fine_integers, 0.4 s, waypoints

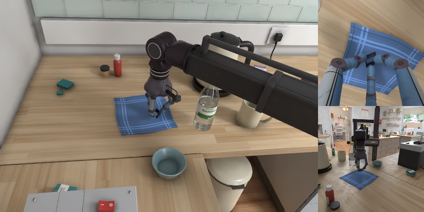R 852 14 41, 0 0 -100, 70 71 0, 17, tips 0 -19 147, 13 8 145, -13 8 145. Camera 484 544 623, 42 -63 -66, -79 -61 7
85163,1439,4113,-11879,-29064,-24,1708,0,-1890,14668,1328,802,14530,-1309,775,14522

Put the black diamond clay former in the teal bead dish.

85168,1432,7620,-11879,-29064,-25,196,0,-721,14071,828,-98,14130,-751,-106,14085
